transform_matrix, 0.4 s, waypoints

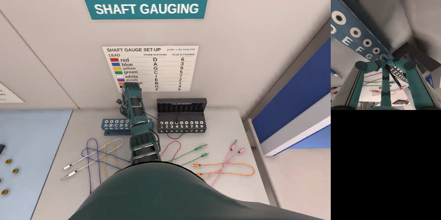R 570 32 984, 7 -33 -94, 19 -92 34, 6, tips 0 -8 150, 10 6 151, -12 7 151. Base. Camera 101 -13 1728, 55 -11 -83, -20 -98 0
matrix: 0.980 0.186 0.069 0.570 0.198 -0.923 -0.329 0.032 0.003 0.336 -0.942 0.984; gripper: 0.006; thumb: 0.000 -0.008 0.150; index: 0.010 0.006 0.151; middle: -0.012 0.007 0.151
base: 0.000 0.000 0.000

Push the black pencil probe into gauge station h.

matrix: 0.980 0.185 0.070 0.571 0.198 -0.923 -0.330 0.033 0.003 0.337 -0.941 0.986; thumb: 0.000 -0.009 0.150; index: 0.011 0.006 0.151; middle: -0.013 0.007 0.151
